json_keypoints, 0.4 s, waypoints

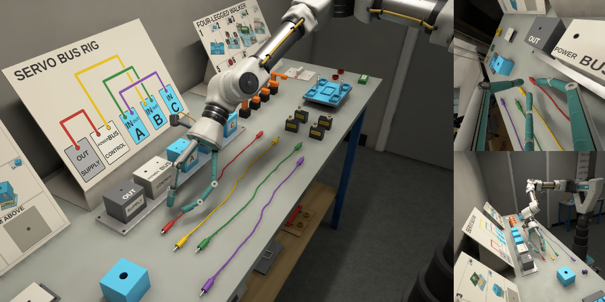R 596 201 51, 5 77 -64, -4 -64 -77, 30, tips 0 -21 199, 19 11 199, -19 11 199. Base. Camera 214 674 610, 39 -72 -57, -88 -47 -1
{"arm": {"points": [590.4, 109.4, 127.8, 596.9, 217.4, 70.2, 595.1, 185.5, 31.8], "thumb": [0.0, -20.9, 199.5], "index": [18.7, 10.9, 199.4], "middle": [-18.6, 10.9, 199.5]}, "base": [0.0, 0.0, 0.000]}

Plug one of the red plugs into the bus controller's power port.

{"arm": {"points": [591.3, 115.5, 123.3, 597.9, 223.6, 65.9, 596.1, 191.4, 27.1], "thumb": [0.0, -22.0, 199.8], "index": [18.6, 11.0, 199.3], "middle": [-18.5, 11.0, 199.3]}, "base": [-0.1, -0.1, 0.000]}
